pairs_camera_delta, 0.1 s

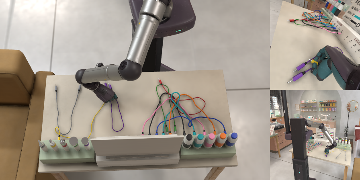R -131 33 1973, 14 26 95, 82 51 -26, 0, tips 18 35 106, 19 55 108, 6 44 65, -10 41 57, -22 41 52. Base. Camera 2581, -1 -44 -90

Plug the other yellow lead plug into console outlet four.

position x=+0 y=+0 z=-1 thumb thumb_x=+3 thumb_y=+20 thumb_z=-13 index index_x=+5 index_y=-20 index_z=-15 middle middle_x=+0 middle_y=+1 middle_z=-2 ring ring_x=-1 ring_y=+1 ring_z=-1 little little_x=+0 little_y=+0 little_z=+0 | base forward=+0 left=+0 turn_left=+0.0
